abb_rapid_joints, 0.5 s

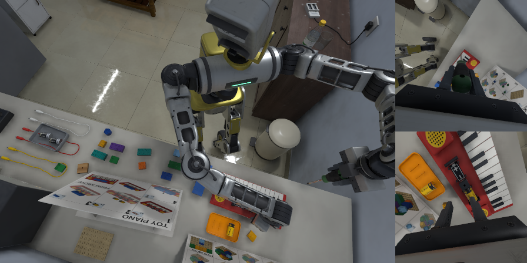R joints 83 5 -91 57 85 -85 14, 541 -19 106, 0 0 -100, -60 80 0, 40. L joints 114 33 -92 79 -72 105 127, 487 178 352, 0 0 -100, 98 -18 0, 33. Torso joints 405. Base. Camera 478 -294 937, -37 16 -92, 27 96 6
T_ROB_R: MoveAbsJ [82.8,5.4,-90.5,56.5,84.6,-85.1,14.2], vmax, fine, tool0;
T_ROB_R: g_MoveTo 40.2;
T_ROB_L: MoveAbsJ [113.5,33.3,-91.5,79.1,-72.5,105.0,127.5], vmax, fine, tool0;
T_ROB_L: g_MoveTo 32.5;
Set_torso [405.2];
Set_base [0.0,0.0,0.0];

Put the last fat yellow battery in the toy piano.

T_ROB_R: MoveAbsJ [80.8,14.3,-89.7,56.2,83.8,-83.4,60.2], vmax, fine, tool0;
T_ROB_R: g_MoveTo 45.2;
T_ROB_L: MoveAbsJ [113.2,33.5,-91.6,79.6,-72.6,104.7,127.7], vmax, fine, tool0;
T_ROB_L: g_MoveTo 22.6;
Set_torso [409.0];
Set_base [0.1,0.0,0.0];
